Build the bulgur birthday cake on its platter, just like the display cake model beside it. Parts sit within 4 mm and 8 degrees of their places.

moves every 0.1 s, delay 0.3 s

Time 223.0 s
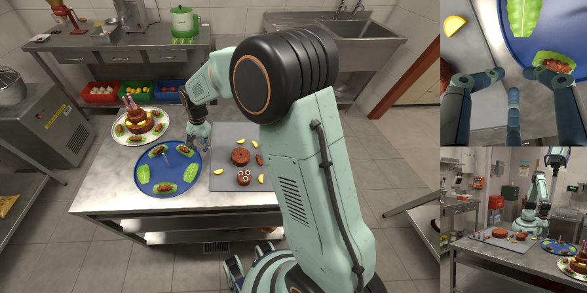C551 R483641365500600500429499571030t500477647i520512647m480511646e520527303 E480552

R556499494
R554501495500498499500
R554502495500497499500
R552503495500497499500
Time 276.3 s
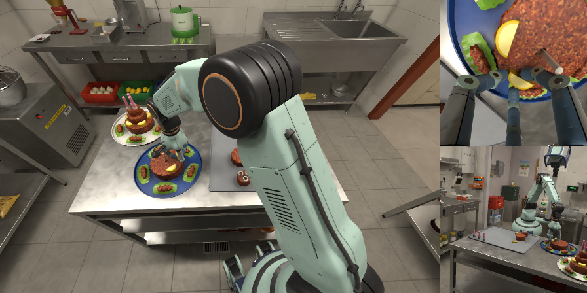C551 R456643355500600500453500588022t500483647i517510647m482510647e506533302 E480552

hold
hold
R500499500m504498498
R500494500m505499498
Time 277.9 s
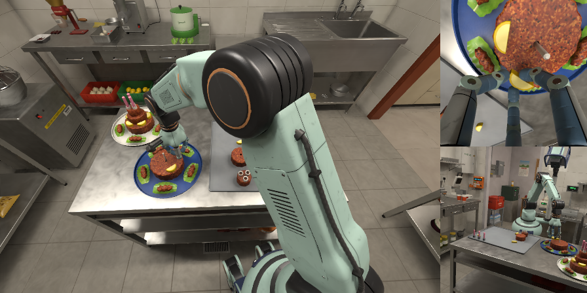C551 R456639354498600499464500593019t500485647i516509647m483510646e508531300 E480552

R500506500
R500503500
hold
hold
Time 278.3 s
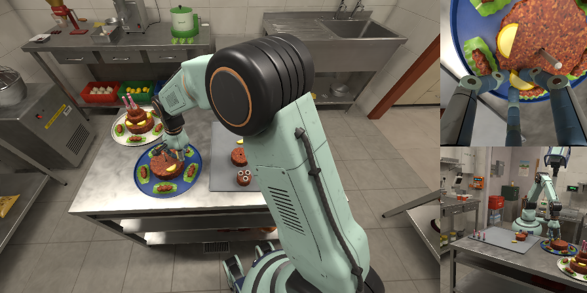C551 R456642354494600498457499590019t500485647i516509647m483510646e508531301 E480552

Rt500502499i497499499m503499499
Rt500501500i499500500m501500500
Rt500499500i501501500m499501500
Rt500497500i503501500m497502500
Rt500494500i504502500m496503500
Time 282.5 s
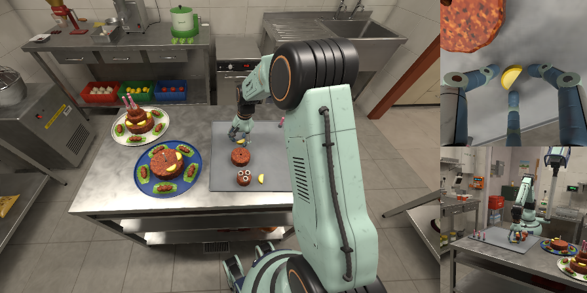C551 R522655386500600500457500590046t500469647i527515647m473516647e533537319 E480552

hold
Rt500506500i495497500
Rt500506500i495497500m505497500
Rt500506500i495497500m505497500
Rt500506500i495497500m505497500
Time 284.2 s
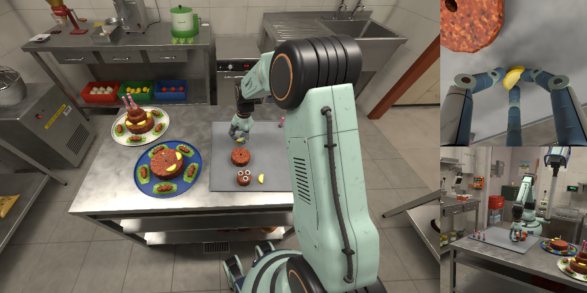C551 R520650384500600500459500591023t500479647i515511646m484511646e532535316 E480552

R454481476500515500500t500506498i500496499m501495499
R455482477500515501500
R455482478499515501500
R454482477499516501500
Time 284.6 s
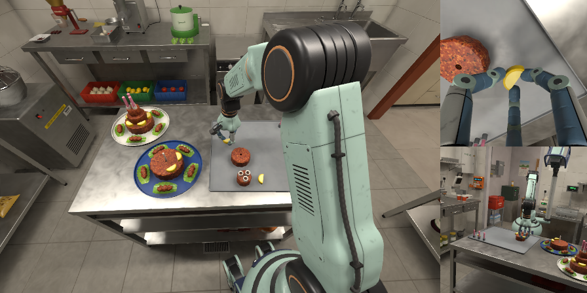C551 R499641374501600501482499598024t500479647i516511647m484510646e525529308 E480552

R453482476500516500500
R454483476500516500500
R454484476499515501500
R452485476499515501500
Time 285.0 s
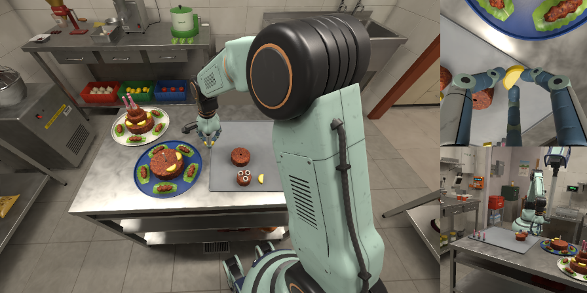C551 R479633364501600501505499600024t500478647i516510646m484510646e519526301 E480552

R452487476500515500500
R451488474500516500500
R451493473500516501500
R452501475500515501500
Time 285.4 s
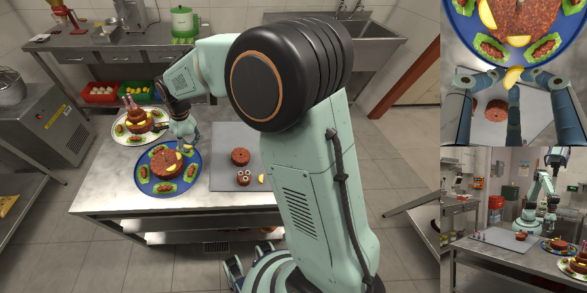C551 R458627354501600500528499596024t500478647i516510646m484510646e512526296 E480552

R460511480499514501500
R470522486499513501500
R482527492500510501500
R493524497500507501500
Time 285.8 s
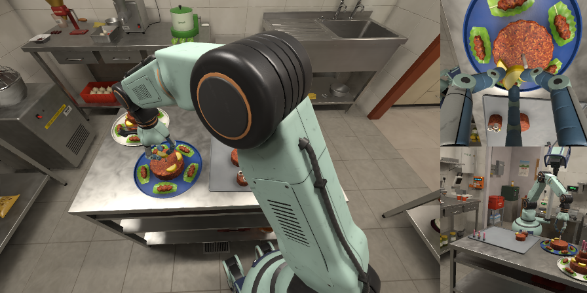C551 R441627345501600500546500589024t500478647i516510646m484510646e503530295 E480552

R499517499500504501500
R501508500500502500500
hold
hold
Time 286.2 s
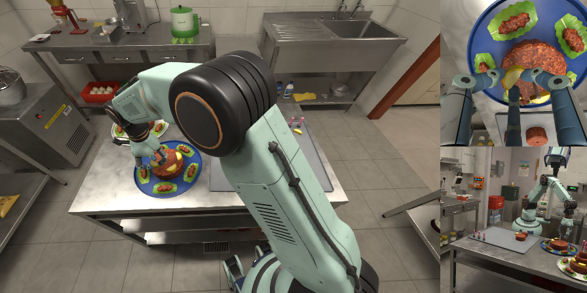C551 R436638342500600500557500582024t500478647i516510646m484510646e498534296 E480552

R499504498
R499509497500499500500
R500511497
R500509499
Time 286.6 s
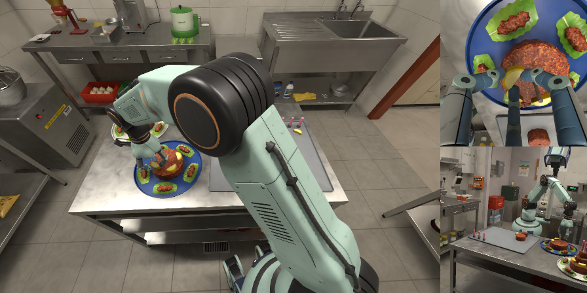C551 R436639342500600500557500582024t500478647i516510646m484510646e497535297 E480552

R500507500
R501505500
hold
hold
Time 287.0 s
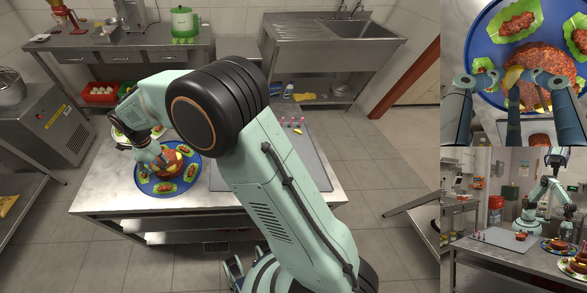C551 R436643341500600500556500583024t500478647i516510646m484510646e496536297 E480552

hold
Rt500503499i500498500m500498500
Rt500501500i499500500m501500500
Rt500498500i502501500m498501500
Rt500496500i504502500m496502500
Rt500496500
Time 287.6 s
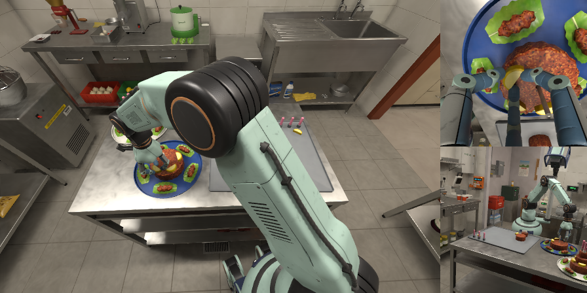C551 R436643341500600500556500583025t500478648i516511647m484511647e496536297 E480552

hold
Rt500500499i503501500m498501500
Rm498500500
R501494500i502500500
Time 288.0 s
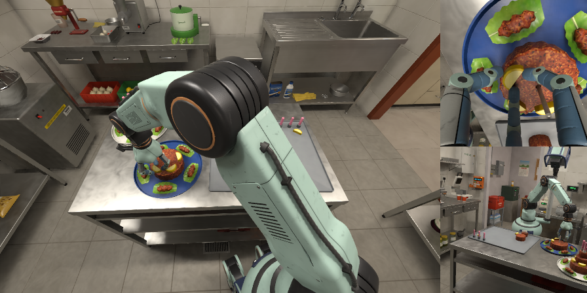C551 R436643341500600500556500583033t500474647i520513647m480512647e496536297 E480552

R503485498
R513481494500499500500
R530485488500497500500
R544490486500496500500
R550494487500496500500
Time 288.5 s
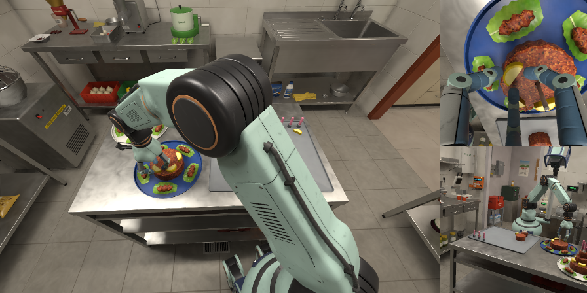C551 R439638340500600500556500583034t500475646i521513647m479512647e499532295 E480552

R552497489500496500500
R552498490500496499500
R553499491499496499500
R554501494499496499500
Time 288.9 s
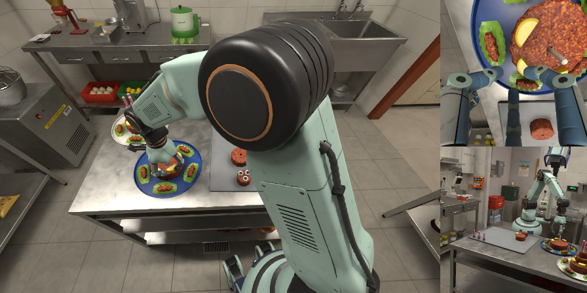C551 R459635334499600501551500586034t500475646i521513647m479512647e513521289 E480552

R556501496500496499500
R555501497500496499500
R555502497500496499500
R554502497500496499500
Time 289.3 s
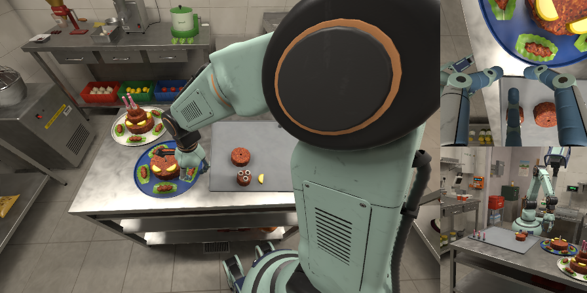C551 R483635331499600500545500589034t500475646i521513647m479512647e526514282 E480552

R554502498500496499500
R555503499500496499500
R555505502500496499500
R554508505500496499500
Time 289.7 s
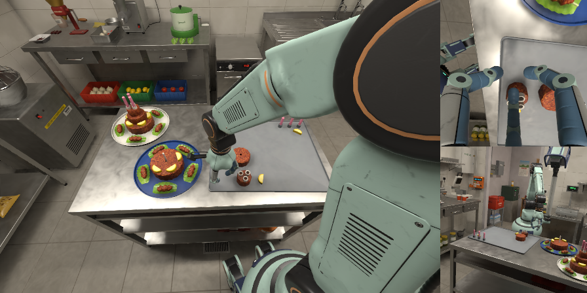C551 R504636330499600500540500592034t500475646i521513647m479512647e535511276 E480552

R548512507500496499500
R541516508500497499500
R529518508500497499500
R516519505
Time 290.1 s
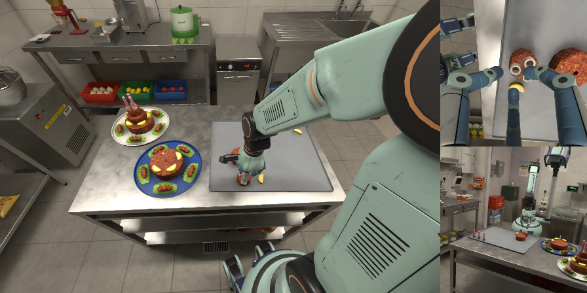C551 R529640330499600500534500594034t500475646i521513647m479512647e539510275 E480552

R507515503
hold
R501501500500500499500
R500500500
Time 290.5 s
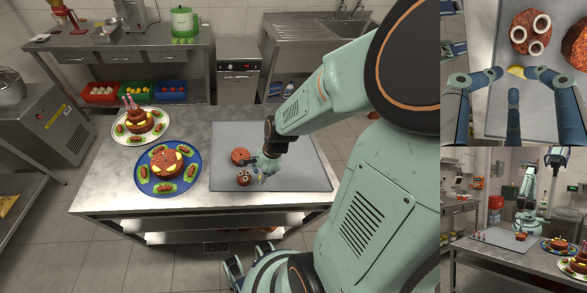C551 R538646332499600500531500595034t500475646i521513647m479512647e540512283 E480552

hold
R500504501t500498500i502501500m498501500
R500511503
R501515503500499500500i502501500
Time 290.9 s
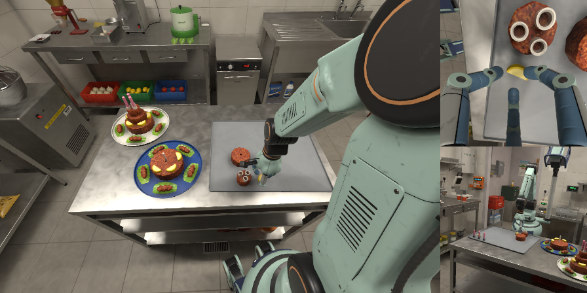C551 R538647332500600500531500595034t500475646i521513647m479512647e540513283 E480552

R501514502m499501500
R500511501
R500508500
R500504500
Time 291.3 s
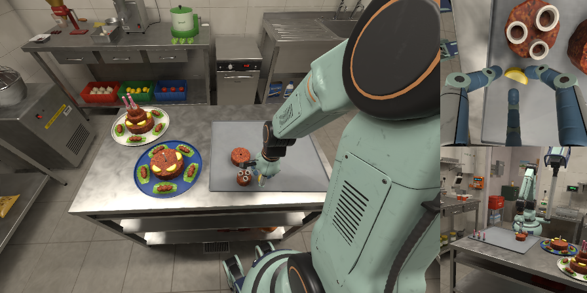C551 R538653333500600500531500595038t500473647i523514647m477513647e539515289 E480552

hold
hold
Rt500505500i496497500m505497500
hold
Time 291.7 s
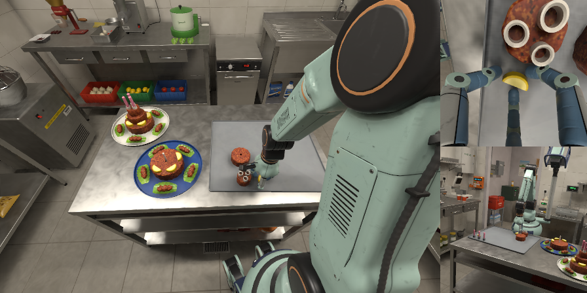C551 R538655334500600500530500595039t500473647i523514647m477514647e539516291 E480552

Rt500505500i496497500
Rt500505500i495497500m505497500
Rt500505500i495497500m505497500
Rt500505500i495497500m505497500
Rt500505500i495497500m505497500
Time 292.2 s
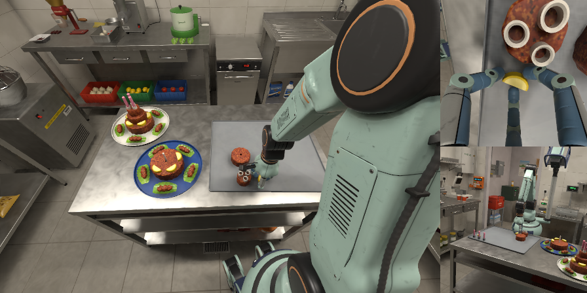C551 R538655334500600500530500595027t500478647i519511647m482511647e539516291 E480552

Rt500502499i496498498m504498498
Rt500503498i495497497m505497497
R500501500
Ri495498497
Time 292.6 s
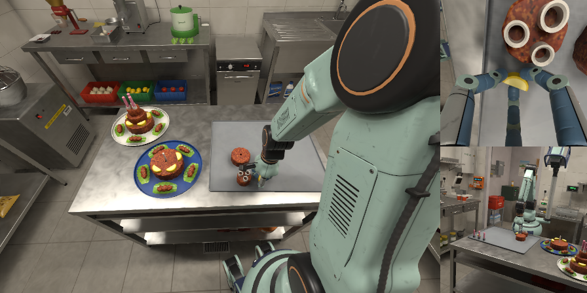C551 R538655334500600500531500595021t500482647i517509648m484509648e539516291 E480552

Ri495499498
R500498500
R500490500
R498480500
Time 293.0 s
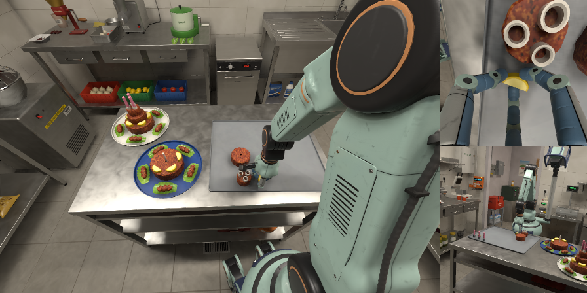C551 R538655333500600500530500595021t500482646i516509647m484509647e539516291 E480552

R492470502
R484464503
R471465505500501500500
R459470507
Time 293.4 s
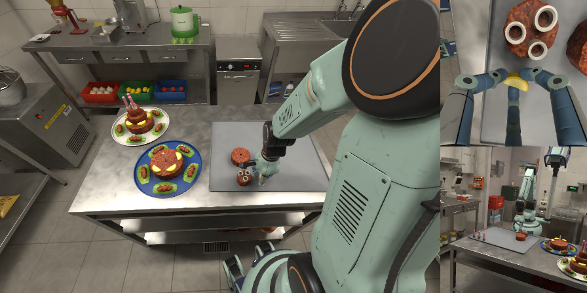C551 R536645334500600500531500595021t500482646i516509647m484509647e539513284 E480552

R453477509
R451481509
R449484509
R448487509
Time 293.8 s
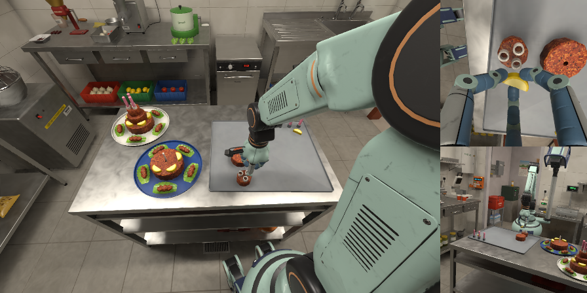C551 R518633337501600500531499595021t500482646i516509647m484509647e538510276 E480552

R448490510
R447491510500501501500
R447492509
R447492508
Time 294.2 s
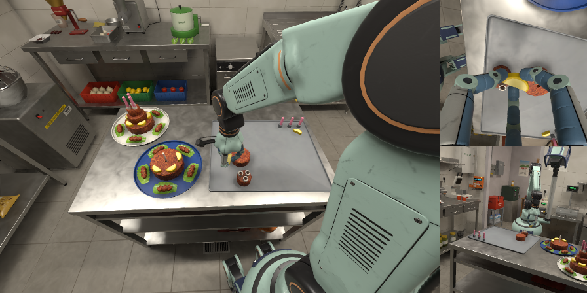C551 R499627341501600500531499595021t500482646i516509647m484509647e532512280 E480552

R447493508
R446495509
R446497510
R446498511500501501500
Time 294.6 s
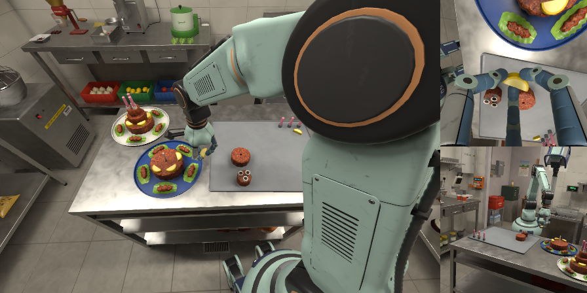C551 R476624345501600500532499595021t500482646i516509647m484509647e523517287 E480552

R447499510
R448502509
R450509508
R452517508t500502499i496498498m506499497
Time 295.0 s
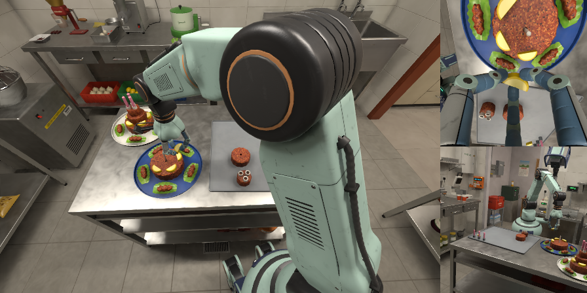C551 R452622350501600500533500594021t500482646i516509647m484509647e509526294 E480552

R463525507
R476529505
R488526503
R496520502
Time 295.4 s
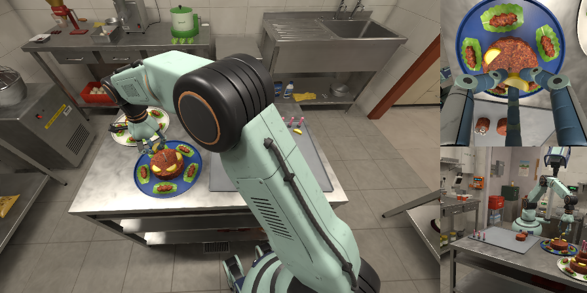C551 R431631354501600500533500594021t500482646i517509647m485509646e496539300 E480552

R500512501i495499498m504498498
hold
hold
hold
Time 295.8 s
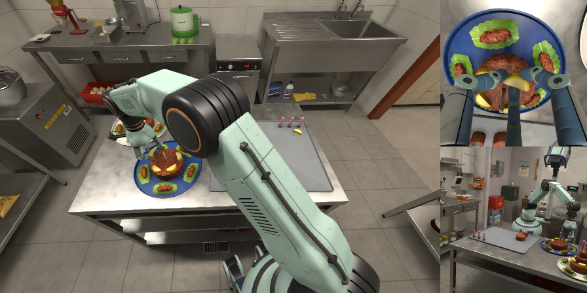C551 R429638354500600500533500594021t500482646i517509647m485509646e492544303 E480552

R500505499500503500500
R500511498500504500500
R499512498500504500500
R499510499
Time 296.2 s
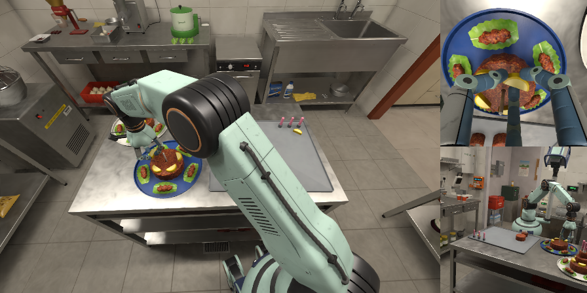C551 R429639354500600500536500593021t500482646i517509646m485509646e492544303 E480552

R500507499
R500504500i494500498
R500502500
hold
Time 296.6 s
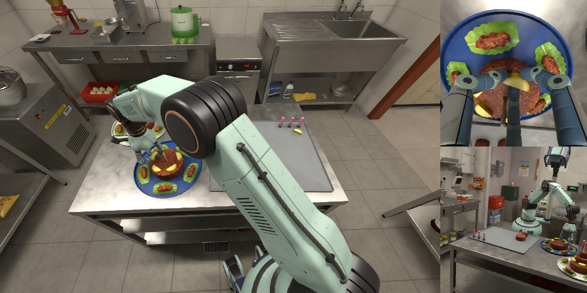C551 R429643354500600500538500592021t500482646i517509646m485509646e491546303 E480552

hold
Rt500501500i496499499m504498499
Ri499500500m501499500
Rt500499500i501501500m499501500
Rt500497500i503502500m497502500
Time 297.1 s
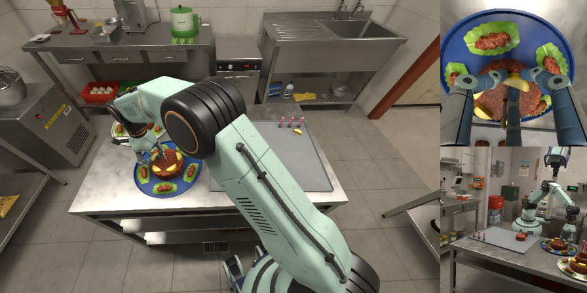C551 R429644354500600500538500592023t500482646i517510647m483510647e491546303 E480552

Rt500495500i504502500m496503500
hold
Rt500497500
Rt500498500i502501500m498501500
R500498500t500498500
R500488500
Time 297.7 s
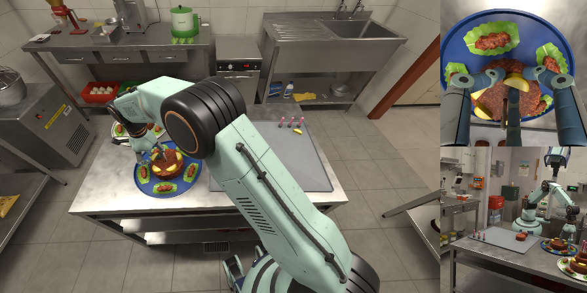C551 R429644354500600500538500592031t500477646i521512647m480512647e491546303 E480552

R502476501
R512468503500498500500
R524465505500495500500
R538472509500494500500
R548483514500494499500
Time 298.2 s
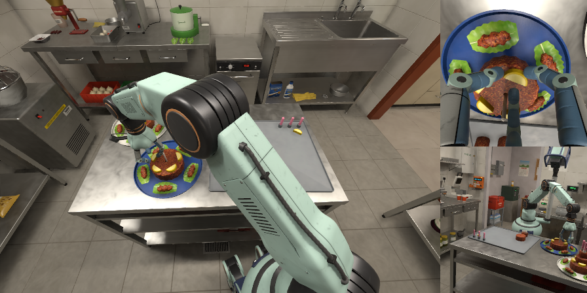C551 R431635354500600501537500593034t500475646i522513647m478513647e494542302 E480552

R551491516499494499500
R551495515499494499500
R553498515500494499500
R553500515500494500500
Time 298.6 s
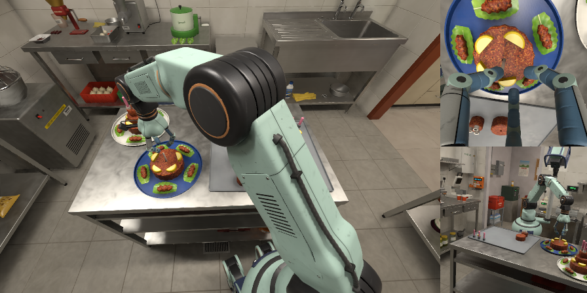C551 R450626359500600500528500596034t500475646i522513647m478513647e506532300 E480552

R553502516500493500500
R552502516500493499500
R554502516500494499500
R554503515500494499500
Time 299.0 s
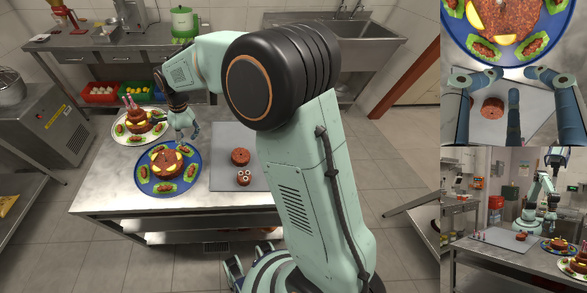C551 R470626365499600500520500598034t500475646i522513647m478513647e517526300 E480552

R555505516500494499500
R553506516500494499500
R551506515500494499500
R551506515500493499500
